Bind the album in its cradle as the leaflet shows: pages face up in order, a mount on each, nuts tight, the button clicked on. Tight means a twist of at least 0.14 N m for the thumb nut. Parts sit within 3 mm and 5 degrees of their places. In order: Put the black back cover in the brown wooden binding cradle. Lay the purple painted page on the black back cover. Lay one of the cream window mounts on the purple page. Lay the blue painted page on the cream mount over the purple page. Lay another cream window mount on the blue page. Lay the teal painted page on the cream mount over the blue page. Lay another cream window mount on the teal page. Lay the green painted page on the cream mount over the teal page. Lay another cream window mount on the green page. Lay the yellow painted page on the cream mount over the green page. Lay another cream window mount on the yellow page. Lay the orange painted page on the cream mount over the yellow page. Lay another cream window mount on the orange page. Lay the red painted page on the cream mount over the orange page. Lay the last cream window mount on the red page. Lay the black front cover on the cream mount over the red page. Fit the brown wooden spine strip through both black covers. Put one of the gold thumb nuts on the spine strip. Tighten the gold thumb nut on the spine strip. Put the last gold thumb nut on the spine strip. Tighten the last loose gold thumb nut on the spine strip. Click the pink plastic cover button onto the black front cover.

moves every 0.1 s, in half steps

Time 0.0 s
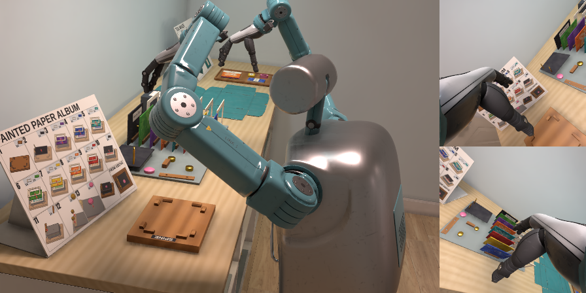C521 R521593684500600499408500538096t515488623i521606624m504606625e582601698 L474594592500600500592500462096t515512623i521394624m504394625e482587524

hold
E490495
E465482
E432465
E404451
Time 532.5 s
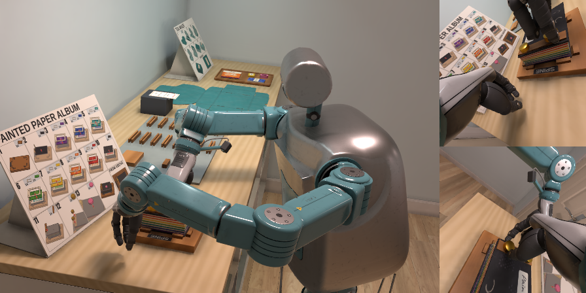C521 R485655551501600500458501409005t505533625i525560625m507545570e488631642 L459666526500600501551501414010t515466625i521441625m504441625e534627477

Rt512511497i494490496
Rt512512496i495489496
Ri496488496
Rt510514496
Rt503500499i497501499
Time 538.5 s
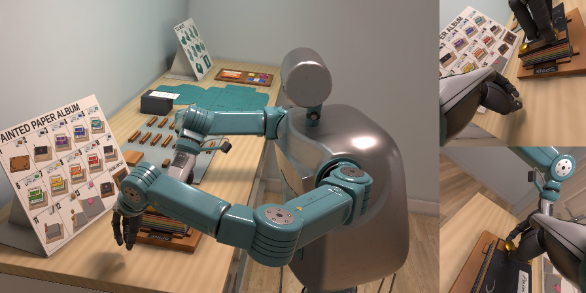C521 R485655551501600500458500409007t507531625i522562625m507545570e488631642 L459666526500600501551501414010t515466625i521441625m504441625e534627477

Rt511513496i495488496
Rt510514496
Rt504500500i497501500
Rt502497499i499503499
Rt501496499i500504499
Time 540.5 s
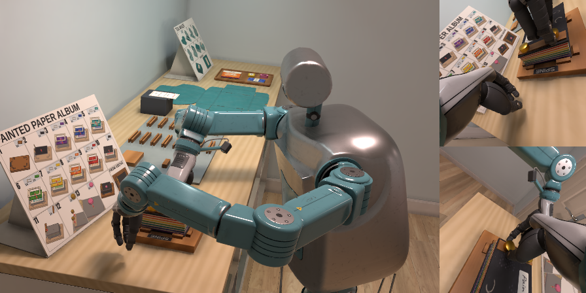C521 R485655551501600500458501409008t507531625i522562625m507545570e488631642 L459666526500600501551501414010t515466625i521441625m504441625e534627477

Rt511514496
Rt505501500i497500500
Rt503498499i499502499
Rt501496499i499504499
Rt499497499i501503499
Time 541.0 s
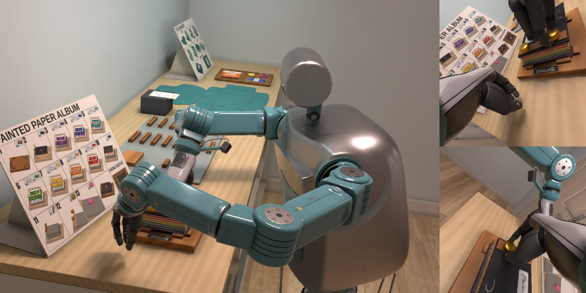C521 R485655551501600500458501409014t514527624i516566625m507545570e488631642 L459666526500600501551501414010t515466625i521441625m504441625e534627477

Rt494500500i507501500
Rt488504500i512497500
Rt486507500i513493500
Rt491508500i509492500
Rt499509500i501491499
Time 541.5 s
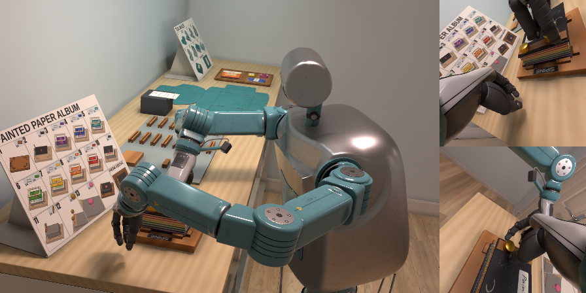C521 R485655551501600500458501409009t501530624i528563625m507545570e488631642 L459666526500600501551501414010t515466625i521441625m504441625e534627477

Rt507512499i495488497
Rt511513498i493487496
Rt512508499i494490497
hold
Rt512508498i494490496
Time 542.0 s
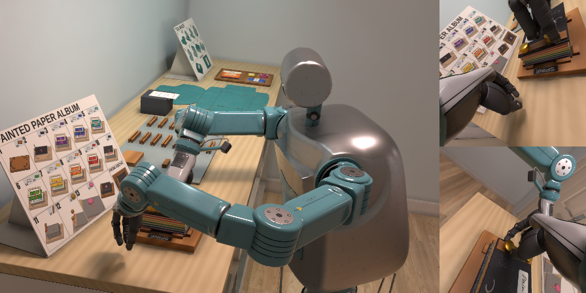C521 R485655551501600500458501409003t503535624i527560625m507545570e488631642 L459666526500600501551501414010t515466625i521441625m504441625e534627477

Rt512509498i494490496
Rt512510497i493490495
Rt512511496i494489495
Rt511512496i495488495
Rt510513496i497487496
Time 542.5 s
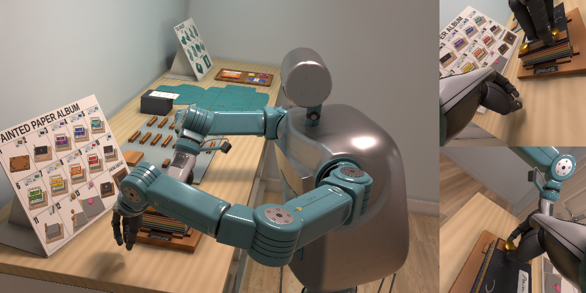C521 R485655551501600500458501409008t510531625i520563625m507545570e488631642 L459666526500600501551501414010t515466625i521441625m504441625e534627477

Ri498487496
Rt502499500i497501500
Rt501496500i499504500
Rt499496499
Rt495498499i505502499
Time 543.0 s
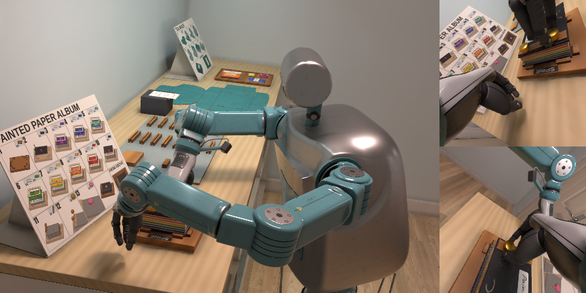C521 R485655551501600500458501409014t515527625i515567625m507545570e488631642 L459666526500600501551501414010t515466625i521441625m504441625e534627477

Rt489501500i510499500
Rt486505500i513495500
Rt488507500i512494500
Rt496509499i505492499
Rt504511499i497489498
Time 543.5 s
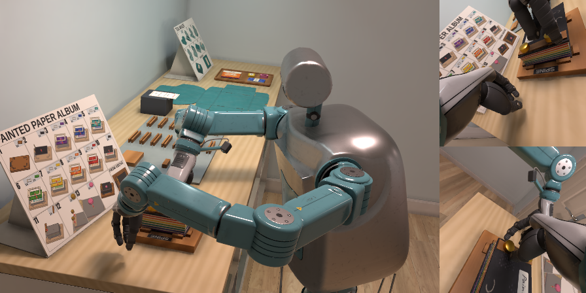C521 R485655551501600500458501409008t500531624i530562625m507545570e488631642 L459666526500600501551501414010t515466625i521441625m504441625e534627477

Rt510513499i493487497
Rt512508499i494490497
hold
Ri494491496
Rt511509498
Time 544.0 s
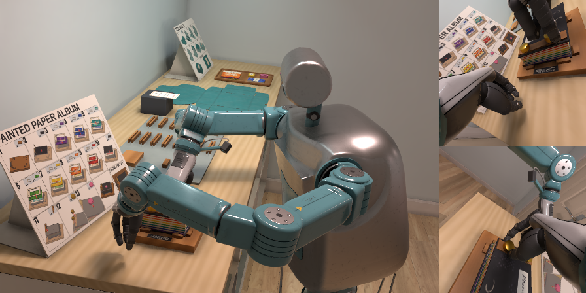C521 R485655551501600500458500409003t505534624i527559625m507545570e488631642 L459666526500600501551501414010t515466625i521441625m504441625e534627477

Rt511510497i493491496
Rt511511497
Rt511512496i494489495
Rt511513496
Ri497488496
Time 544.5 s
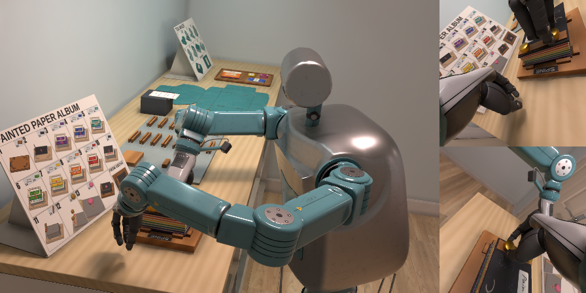C521 R485655551501600500458501409009t511530625i519563625m507545570e488631642 L459666526500600501551501414010t515466625i521441625m504441625e534627477

Rt503500499i497501500
Rt501497499i498503500
Rt500496499i499505499
Rt498497500i503503500
Rt492500500i508501500
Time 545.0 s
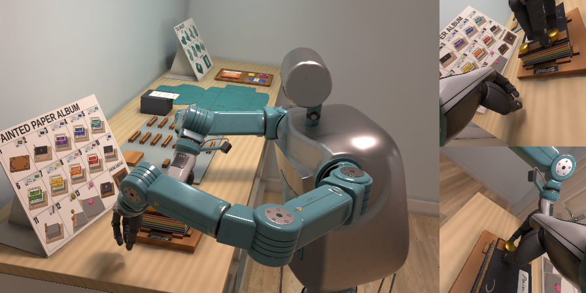C521 R485655551501600500458501409015t514526624i516567625m507545570e488631642 L459666526500600501551501414010t515466625i521441625m504441625e534627477

Rt487504500i513496500
Rt487507500i513493500
Rt492508500i507492500
Rt501510500i500491499
Rt508513499i494488497
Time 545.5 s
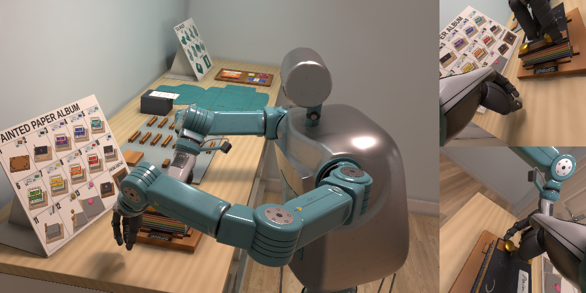C521 R485655551501600500458501409003t500534624i530559625m507545570e488631642 L459666526500600501551501414010t515466625i521441625m504441625e534627477

Rt510513498i493487496
Rt511508499i494491497
hold
Rt512508498i495491496
Rt512509497i495491495
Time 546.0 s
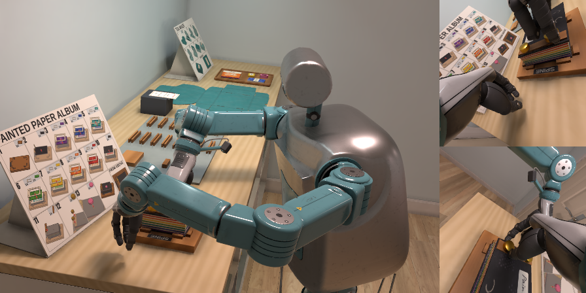C521 R485655551501600500458500409003t504534625i526559625m507545570e488631642 L459666526500600501551501414010t515466625i521441625m504441625e534627477

Rt512510496i494490495
Rt512511496i494490495
Rt511512496i494489496
Rt510513496
hold
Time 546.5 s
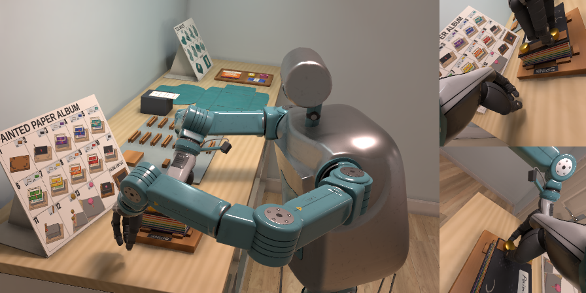C521 R485655551501600500458501409010t513530625i517563625m507545570e488631642 L459666526500600501551501414010t515466625i521441625m504441625e534627477

Rt502499500i498502500
Rt501496500i499505500
Rt500496500i501504500
Rt495499499i506502500
Rt489502499i511498500
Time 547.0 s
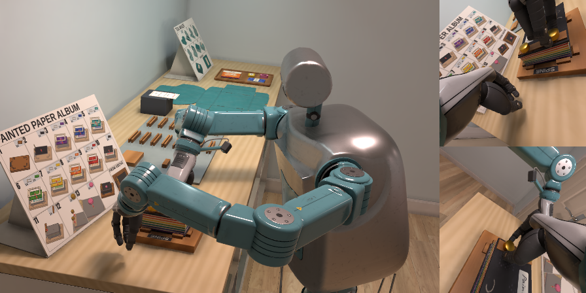C521 R485655551501600500458501409016t514526625i517567625m507545570e488631642 L459666526500600501551501414010t515466625i521441625m504441625e534627477

Rt486506500i513494500
Rt489508500i510493500
Rt497509500i503491499
Rt506512499i496489498
Rt510513498i493487496
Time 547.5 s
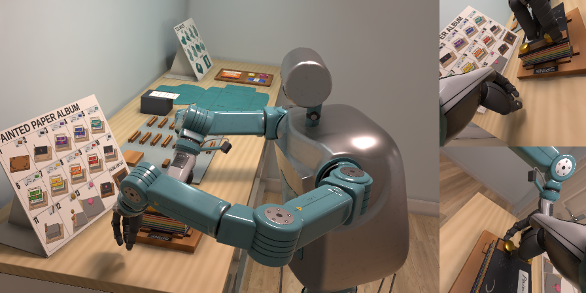C521 R485655551501600500458501409002t501535624i529558625m507545570e488631642 L459666526500600501551501414010t515466625i521441625m504441625e534627477

Rt511508499i494490497
Rt511508499i495491497
Ri494491496
Rt511509498
Rt512509497i494490496
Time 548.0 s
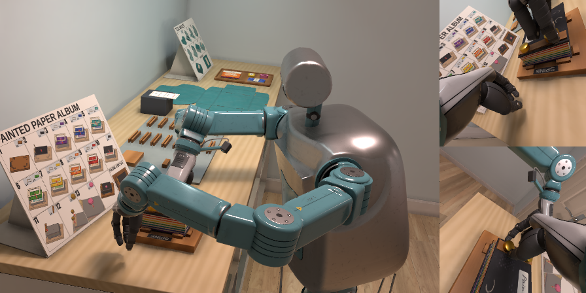C521 R485655551501600500458501409005t504533625i525560625m507545570e488631642 L459666526500600501551501414010t515466625i521441625m504441625e534627477

R500502500t512510496i494490495
Rt512512496
Rt512513496i496488496
Ri498488496
Rt505500500i497501500
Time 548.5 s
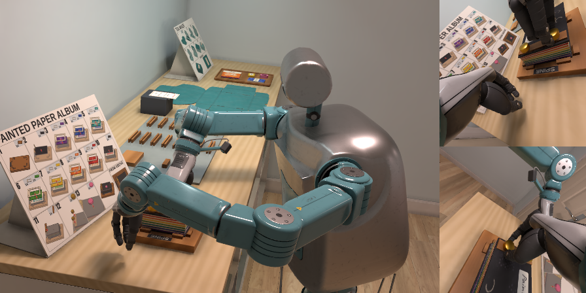C521 R485655551501600500458501409010t512530625i518563625m507545570e488631642 L459666526500600501551501414010t515466625i521441625m504441625e534627477

Rt502497500i498503500
Rt501496500i500504500
Rt497498499i503503499
Rt491501500i509500500
Rt486505500i513496500
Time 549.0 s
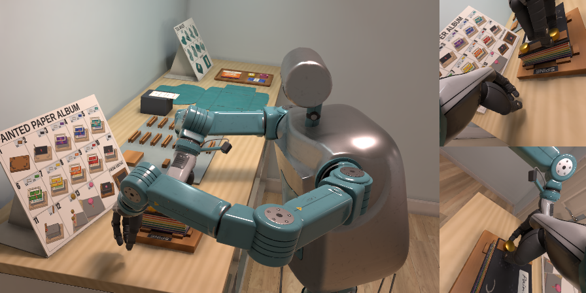C521 R485655551501600500458501409015t513526624i517567625m507545570e488631642 L459666526500600501551501414010t515466625i521441625m504441625e534627477

Rt487507500i512493500
Rt494509499i506492499
Rt503511499i498490498
Rt510513498i494487497
Rt512509499i494489497
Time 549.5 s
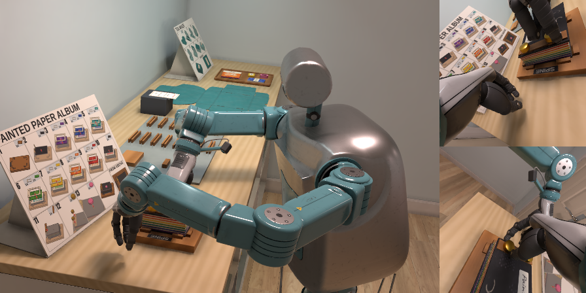C521 R485655551501600500458501409002t501536624i529559625m507545570e488631642 L459666526500600501551501414010t515466625i521441625m504441625e534627477

hold
Rt511508499i494490496
Rt512508498i494490496
Ri493490496
Rt513510497
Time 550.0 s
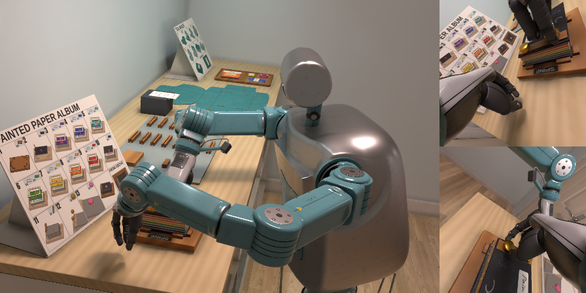C521 R485655551501600500458500409005t505533624i524561625m507545570e488631642 L459666526500600501551501414010t515466625i521441625m504441625e534627477

Rt512511496i494489495
Rt512512496
Ri497488496
Rt505499500i497500500
Rt503497500i498502500
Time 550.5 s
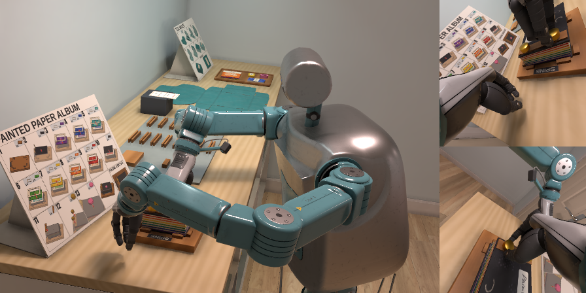C521 R485655551501600500458501409009t513530624i516564625m507545570e488631642 L459666526500600501551501414010t515466625i521441625m504441625e534627477

Rt503495500i499504500
Rt500497500i501503500
Rt494499500i507501500
Rt488504500i512497500
Rt486507500i513494500
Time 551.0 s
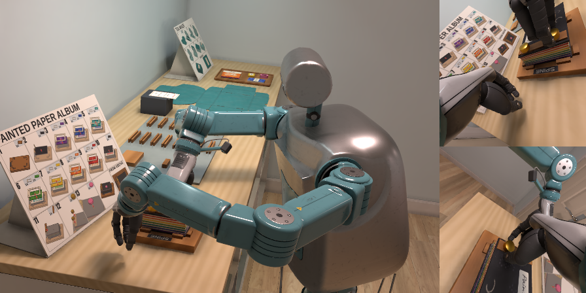C521 R485655551501600500458501409015t511526625i519567625m507545570e488631642 L459666526500600501551501414010t515466625i521441625m504441625e534627477

Rt491508499i509493499
Rt499510499i501491498
Rt507512499i495488497
Rt510513498i493487496
Rt512508499i494490497
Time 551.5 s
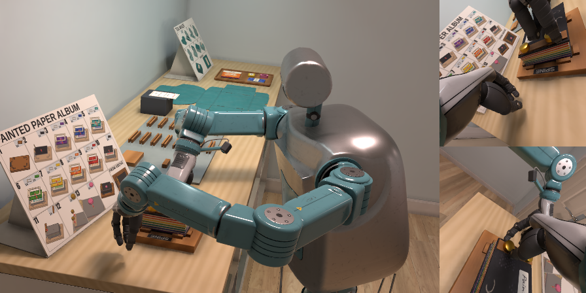C521 R485655551501600500458501409001t501536624i528559625m507545570e488631642 L459666526500600501551501414010t515466625i521441625m504441625e534627477

hold
Ri494490496
Rt512508498i494490496
Rt512509497i493490495
Rt512510496
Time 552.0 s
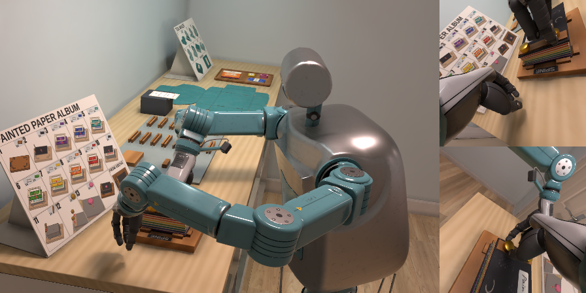C521 R485655551501600500458500409006t506533624i523562625m507545570e488631642 L459666526500600501551501414010t515466625i521441625m504441625e534627477

Rt512511496i495488495
Rt511512496i497488496
hold
Rt504498500i498501500
Rt503495500i499504500
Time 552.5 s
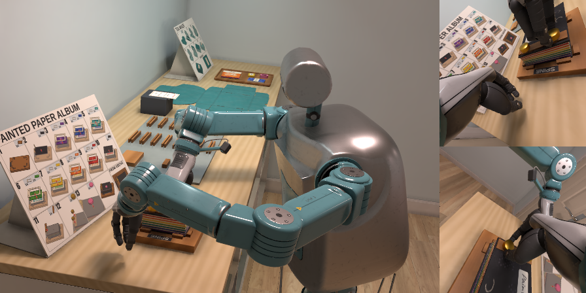C521 R485655551501600500458501409009t513530624i516564625m507545570e488631642 L459666526500600501551501414010t515466625i521441625m504441625e534627477

Rt501495500i500504500
Rt497498500i505502500
Rt490502500i510499500
Rt486506500i513495500
Rt488507500i511494500
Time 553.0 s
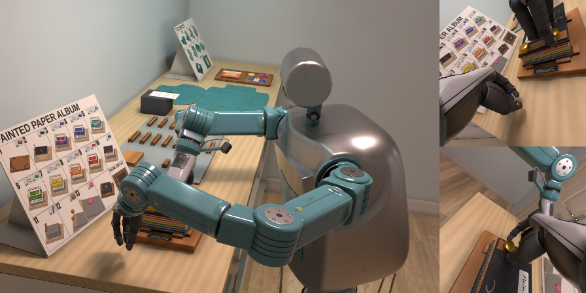C521 R485655551501600500458501409013t506528624i525566625m507545570e488631642 L459666526500600501551501414010t515466625i521441625m504441625e534627477

Rt495509499i504492499
Rt504511499i497489498
Rt510513498i493487496
Rt512508500i494490497
hold
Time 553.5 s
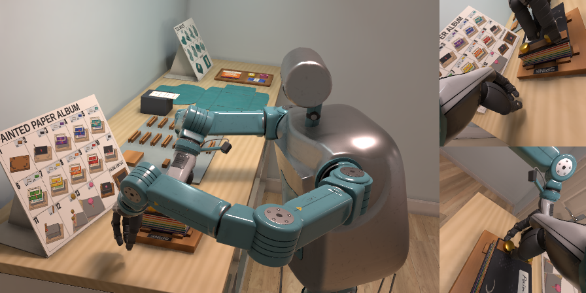C521 R485655551501600500458501409002t502536624i528559625m507545570e488631642 L459666526500600501551501414010t515466625i521441625m504441625e534627477

Rt512508499i495490497
Rt511509498i494490496
Rt512509497i494489495
Rt512510496i494489495
Rt511511496i494488495
